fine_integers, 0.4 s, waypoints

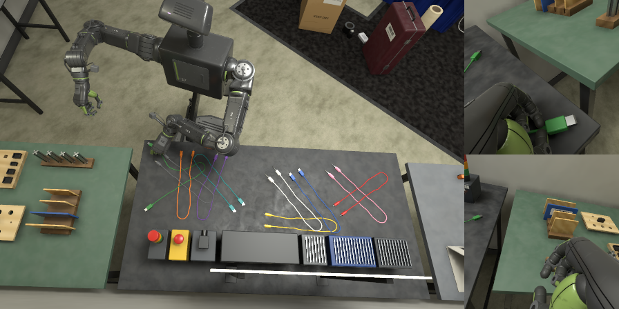R 361 -349 230, 4 38 -92, 100 -7 1, 4, tips 17 33 106, 18 61 108, 6 44 74, -10 40 66, -21 39 59. L 368 -128 -3, -2 -38 -93, -100 7 0, 0, tips 17 -37 106, 19 -53 108, 6 -45 63, -10 -43 57, -22 -42 52. Base. Camera 812 357 1258, -39 -7 -92, -30 95 6
36092,-34863,23009,-20824,-19503,-4218,394,1718,3327,10639,1807,6086,10791,632,4355,7411,-985,4010,6597,-2146,3924,5941,36829,-12764,-294,19346,-20729,3815,0,1653,-3719,10644,1900,-5298,10820,638,-4456,6349,-1009,-4260,5684,-2215,-4158,5159,0,0,0

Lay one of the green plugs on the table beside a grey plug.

36105,-34847,23014,-20824,-19506,-4223,397,1719,3320,10640,1795,6102,10797,622,4357,7399,-992,4026,6548,-2128,3923,5949,36841,-12765,-286,19352,-20724,3818,621,1782,-3245,10678,1788,-6183,10797,640,-4405,7119,-1008,-4057,6497,-2164,-4008,5607,1,16,0
